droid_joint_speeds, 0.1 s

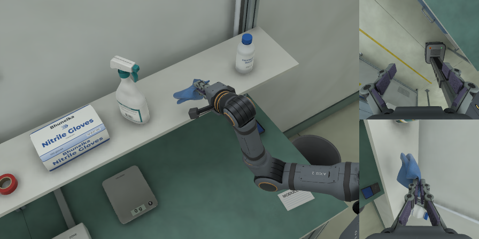R joints 63 3 101 -38 -107 -78, 611 -371 577, 62 -63 -47, 34 -33 88, 4. L joints 4 146 110 145 -78 11, 403 339 468, 0 0 -100, 0 -100 0, 106. Torso joints 830. Camera 420 350 1469, 20 -54 -82, -96 -27 -6

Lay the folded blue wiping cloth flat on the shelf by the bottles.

[0.24, 0.41, -0.82, 0.45, 0.52, 0.26, 0.94, 0.00, -0.01, 0.00, -0.01, 0.00, 0.00, 0.00, 0.000]
